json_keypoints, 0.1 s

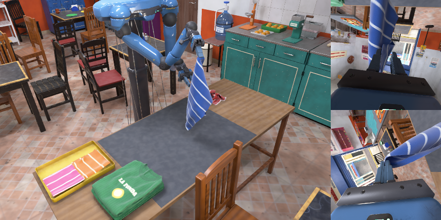R 660 -52 1416, 75 -39 -53, -47 25 -85, 2. L 545 -4 1170, 90 -29 -34, 31 95 0, 30. Base. Camera 1600 -1104 1981, -64 52 -56, 65 76 -3
{"right": {"points": [569.5, -4.8, 1479.3, 664.7, -54.6, 1424.8, 654.4, -49.2, 1406.3]}, "left": {"points": [437.0, 31.2, 1210.4, 552.2, 19.9, 1170.1, 536.9, -27.3, 1170.1]}, "base": [0.0, 0.0, 0.000]}

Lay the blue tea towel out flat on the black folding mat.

{"right": {"points": [569.4, -4.8, 1479.4, 664.2, -54.4, 1424.1, 654.8, -49.4, 1407.2]}, "left": {"points": [443.9, 28.3, 1210.0, 559.1, 17.0, 1169.7, 543.8, -30.2, 1169.7]}, "base": [0.0, -0.2, 0.000]}
